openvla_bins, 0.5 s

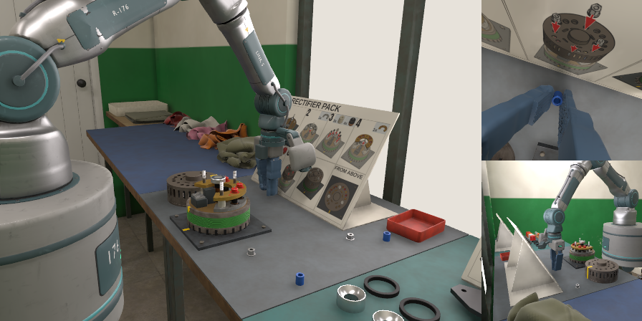R 85 84 1070, 0 96 27, 51 23 -83, 14. Camera 399, 0 -96 -27

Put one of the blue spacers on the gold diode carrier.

116 89 106 128 126 128 27
